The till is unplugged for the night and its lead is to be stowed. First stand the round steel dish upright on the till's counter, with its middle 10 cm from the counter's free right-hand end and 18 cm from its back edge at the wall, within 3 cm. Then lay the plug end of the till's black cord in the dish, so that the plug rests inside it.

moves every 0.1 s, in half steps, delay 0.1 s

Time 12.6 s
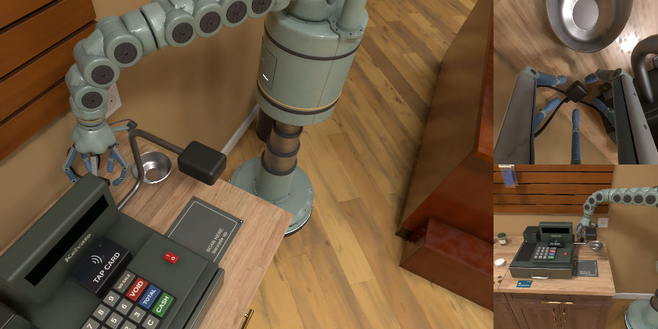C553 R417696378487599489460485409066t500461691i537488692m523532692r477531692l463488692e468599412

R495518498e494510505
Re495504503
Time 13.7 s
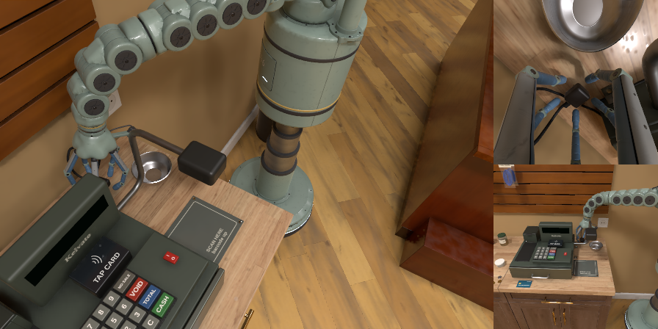C553 R416699378486598489460485410066t500461691i537488692m523532692r477531692l463488692e467602413

hold
Rt500505500i494502500m497495500r503495500l505502500
Rt500510500i489504500m493491500r507491500l511504500
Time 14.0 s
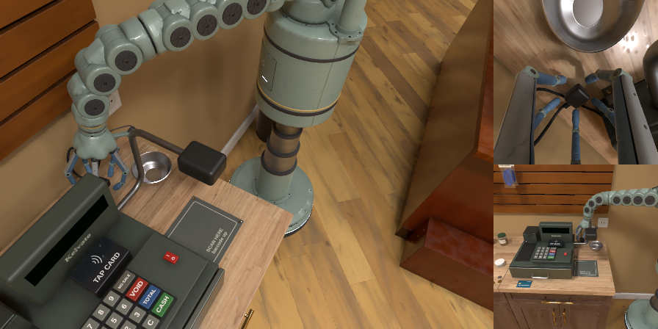C553 R416700378487598489460485410066t500461691i537488692m523532692r477531692l463488692e467602413

Rt500511500i488504500m493490500r507490500l512504500
Rt500511500i488504500m493490500r507490500l512504500
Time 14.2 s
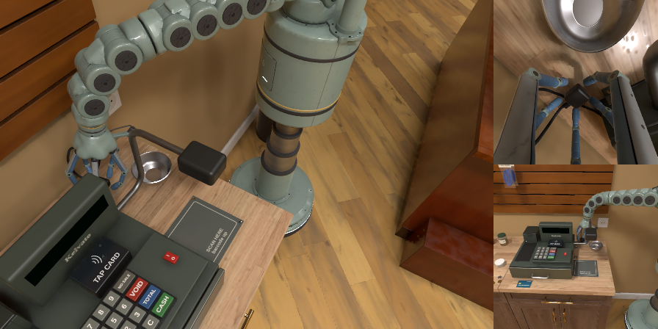C553 R416700378486598489460485410051t500468691i530490692m518525692r481525692l470490692e467602413

Rt500511500i498501500m493490500r502498500l512504500
Rt500510500i500500499m497495500r500500499l505502500
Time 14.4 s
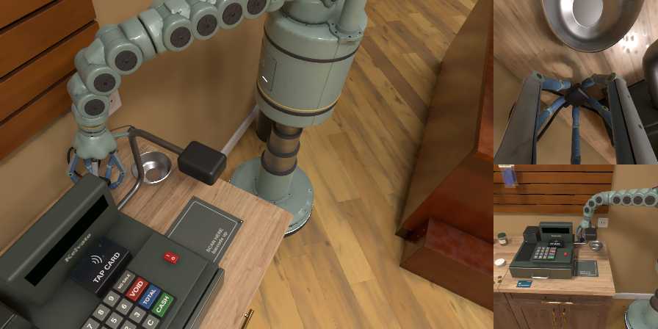C553 R416699378486598489460485410041t500474691i527491693m515521692r483523693l476492692e467602413

Rt500500499i495502498m498497499r503496498l502501499
Rt500505498i485505496m492489495r509487496l510503496
Rt500512495i476508492m486481491r515480492l519506492
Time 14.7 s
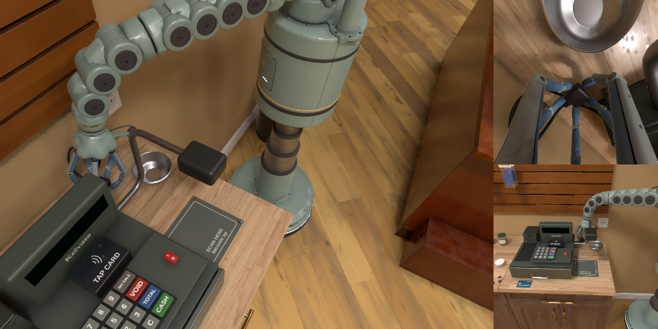C553 R416699378487598489460485410040t500477692i528491692m515521693r483524692l478493692e467602413

Rt500518494i472509490m484478489r517477490l525508490
Rm485479490
